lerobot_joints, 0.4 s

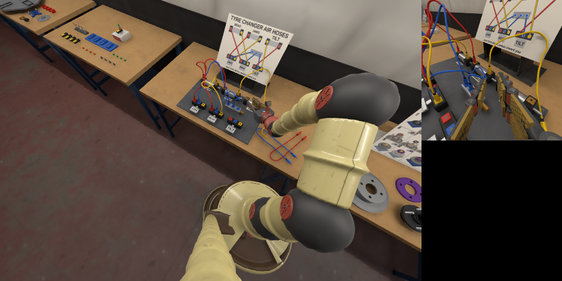R joints 8 5 48 109 140 53 11, 653 56 159, 84 39 -38, 44 -90 3, 25. Torso joints 249. Base. Camera 36 202 858, 41 8 -91, 18 -98 0
{"j1.pos": 8.0, "j2.pos": 4.5, "j3.pos": 48.2, "j4.pos": 108.9, "j5.pos": 140.5, "j6.pos": 52.9, "j7.pos": 10.7, "grip.pos": 19, "t1.pos": 248.9, "forward.pos": 0.0, "left.pos": 0.0, "turn_left.pos": 0.0}

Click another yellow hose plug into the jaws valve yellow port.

{"j1.pos": 17.6, "j2.pos": 1.1, "j3.pos": 32.1, "j4.pos": 119.1, "j5.pos": 107.6, "j6.pos": 33.9, "j7.pos": 35.6, "grip.pos": 19, "t1.pos": 248.9, "forward.pos": 0.1, "left.pos": -0.1, "turn_left.pos": 0.0}
